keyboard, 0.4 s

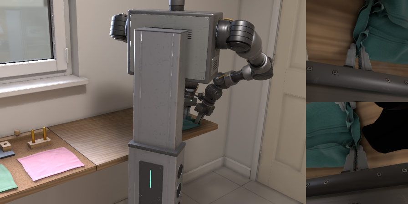R 276 679 1757, -33 92 20, 77 14 62, 5. L 213 682 1837, -11 98 -16, -76 -18 -62, 9. Base. Camera 697, 1 31 95, 100 -3 0

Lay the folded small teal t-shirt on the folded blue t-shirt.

L> a3 s2 x4
